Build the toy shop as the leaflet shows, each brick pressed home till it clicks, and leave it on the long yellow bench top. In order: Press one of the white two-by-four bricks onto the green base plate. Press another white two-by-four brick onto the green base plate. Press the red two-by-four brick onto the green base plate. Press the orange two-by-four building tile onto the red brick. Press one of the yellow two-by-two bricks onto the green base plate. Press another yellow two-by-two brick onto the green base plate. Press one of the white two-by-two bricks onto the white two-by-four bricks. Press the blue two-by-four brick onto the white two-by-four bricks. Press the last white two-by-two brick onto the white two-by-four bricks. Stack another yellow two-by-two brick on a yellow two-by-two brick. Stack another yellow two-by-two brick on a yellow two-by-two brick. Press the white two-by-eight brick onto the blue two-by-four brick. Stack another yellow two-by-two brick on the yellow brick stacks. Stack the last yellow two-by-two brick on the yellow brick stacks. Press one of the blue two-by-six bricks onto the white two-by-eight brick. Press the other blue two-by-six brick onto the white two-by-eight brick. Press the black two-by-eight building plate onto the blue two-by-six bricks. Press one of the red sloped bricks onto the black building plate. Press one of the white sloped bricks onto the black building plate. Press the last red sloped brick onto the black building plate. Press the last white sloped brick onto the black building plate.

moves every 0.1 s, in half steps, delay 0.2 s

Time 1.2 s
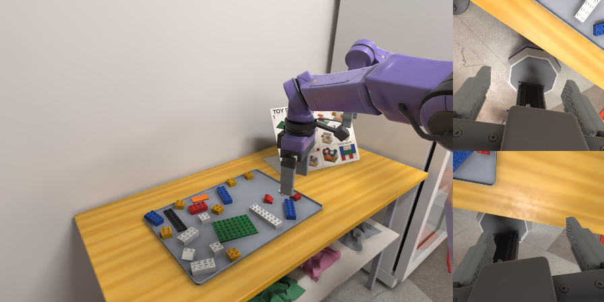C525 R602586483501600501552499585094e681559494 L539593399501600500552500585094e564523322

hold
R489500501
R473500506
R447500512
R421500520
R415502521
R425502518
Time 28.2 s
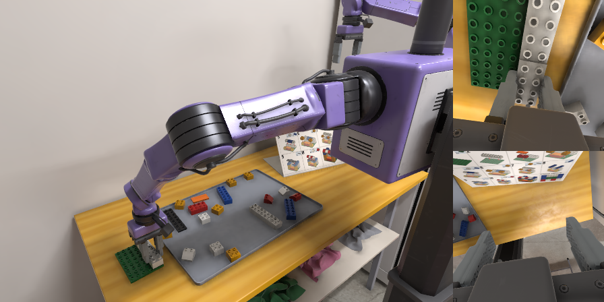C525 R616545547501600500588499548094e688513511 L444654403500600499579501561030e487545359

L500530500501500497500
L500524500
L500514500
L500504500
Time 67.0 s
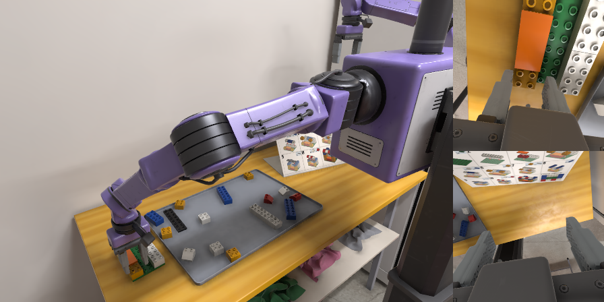C525 R615545547501600500588499548094e688513511 L438649395500600500579500561040e491547352

L601496629500510500500
L601498629500510500497
L603498628500510500500
L603498628500512500500
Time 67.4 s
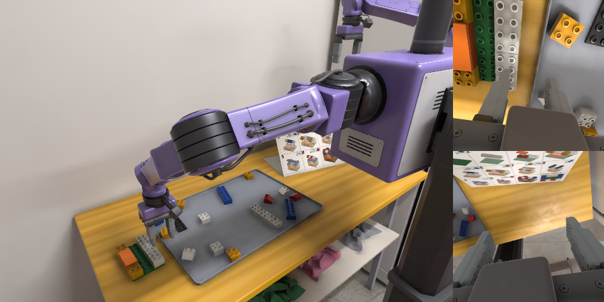C525 R615545548501600500588499548094e688513511 L454646416500600499583500556045e487546358

L599504625502512499500
L585514608502510499500e471498598
L562528580e480508585
L537530545e488510560
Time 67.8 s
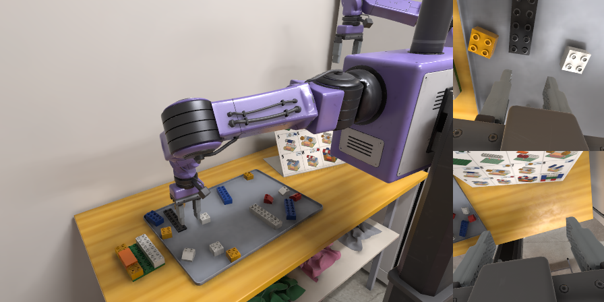C525 R615545547501600500588499548094e688513511 L471646438500600499586501550043e481544374

L516522521
hold
hold
hold
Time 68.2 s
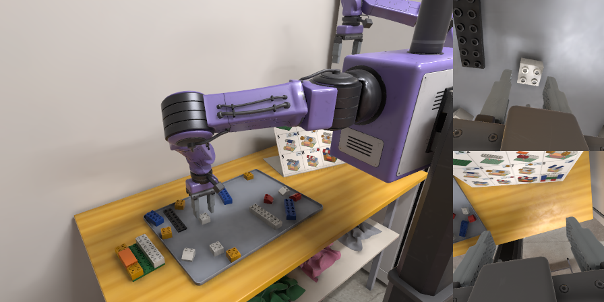C525 R615545548501600500588499548094e688513511 L477651446500600499587500549043e479545381

hold
L500512500
L498526501
L498536501500502500500
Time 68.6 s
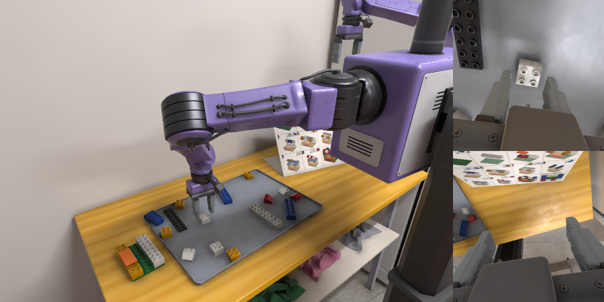C525 R615545548501600500588499548094e688513511 L477651446500600499587500549043e479545381

L498534501
L501522502
L502510499500500500460
L501502502500500500460
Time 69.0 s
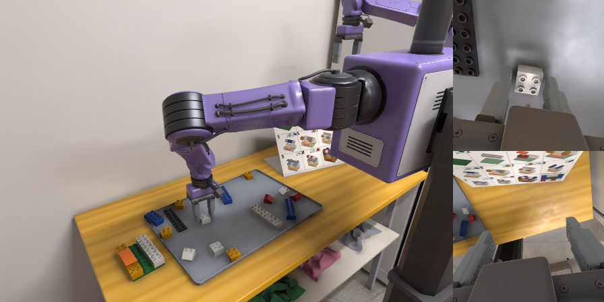C525 R615545548501600500588499548094e688513511 L477656446501600499587500548043e479547385

L500500500500500500460
L500500500500500500490
L500496500500500500490
L499478498500500500490
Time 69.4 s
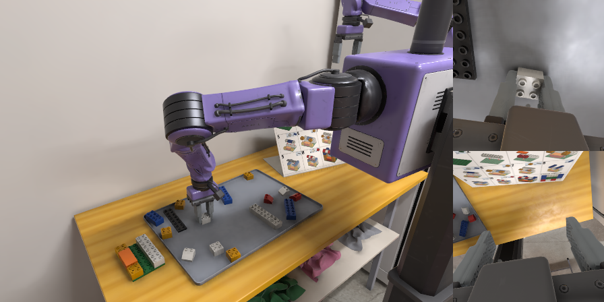C525 R615545547501600500588499548094e688513511 L477657446501600499587500548030e479547386

L493456495
L465442479500496500500
L430440457500492500500
L394456436500488500500
